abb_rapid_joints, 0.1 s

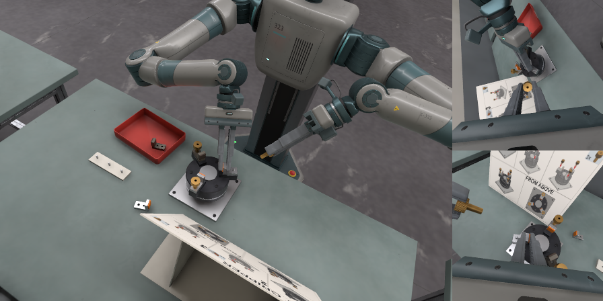R joints 72 20 -66 121 -130 93 55, 601 45 127, 52 35 -78, 55 -84 -1, 11. L joints 99 61 -84 136 77 -57 149, 547 149 225, 50 -52 -69, -71 20 -67, 24. Torso joints 653. Base. Camera 1063 237 805, -58 -25 -77, -52 84 12
T_ROB_R: MoveAbsJ [71.6,20.0,-66.0,121.4,-130.2,92.7,55.3], vmax, fine, tool0;
T_ROB_R: g_MoveTo 10.8;
T_ROB_L: MoveAbsJ [99.3,61.1,-84.0,136.3,77.3,-57.0,148.9], vmax, fine, tool0;
T_ROB_L: g_MoveTo 23.9;
Set_torso [653.4];
Set_base [0.0,0.0,0.0];

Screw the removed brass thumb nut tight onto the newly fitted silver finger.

T_ROB_R: MoveAbsJ [71.5,20.1,-66.0,121.4,-130.2,92.7,55.2], vmax, fine, tool0;
T_ROB_R: g_MoveTo 25.8;
T_ROB_L: g_MoveTo 0.4;
Set_base [0.0,-0.1,0.0];
